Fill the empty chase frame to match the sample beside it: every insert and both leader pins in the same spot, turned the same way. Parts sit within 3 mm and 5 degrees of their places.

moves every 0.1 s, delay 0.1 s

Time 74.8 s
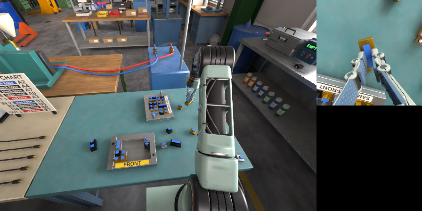C546 R558653415500600501570500428012e545546338

R457490457499486500500
R456490456499486501500
R456491457499485501500
R457491458498485500500
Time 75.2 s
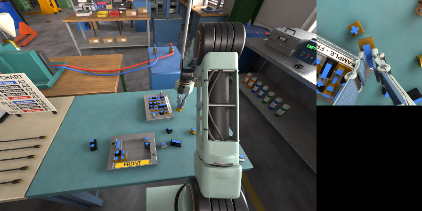C546 R537649394500600502585501448012e535526323

R455492457498485500500
R456494458499486500500
R456495457499485500500
R457495458499486501500
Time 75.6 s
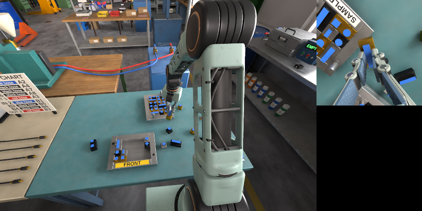C546 R520647378501600501594500465012e530519315

R455496456499485501500
R455496456499485500500
R456497458499486500500
R456499458499486500500
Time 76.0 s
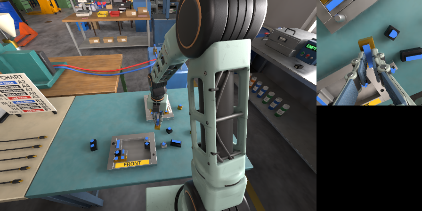C546 R500646359500600500599500487012e524513304

R459501459499486500500
R463502463500487501500
R470504471500490501500
R479506479499493500500
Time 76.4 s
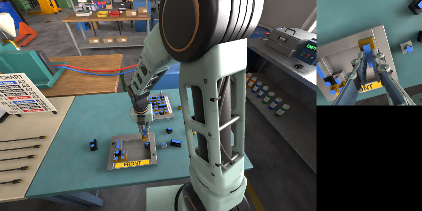C546 R483647342500600501600500507012e518510297

R488509489499496500500
R496509497
hold
R501500501
